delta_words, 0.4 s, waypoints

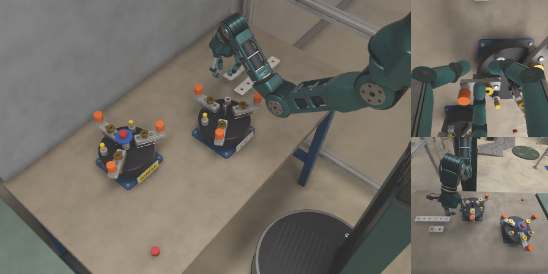R 70 1030 1066, 0 100 -4, 32 -4 -95, 30, tips 0 -23 152, 20 11 152, -20 12 153. Camera 1221, 1 80 60, 100 -1 0

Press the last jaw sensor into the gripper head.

R right 58 down 51 away 146 tipaway 2 cw 8t500500500i501500500m500500500
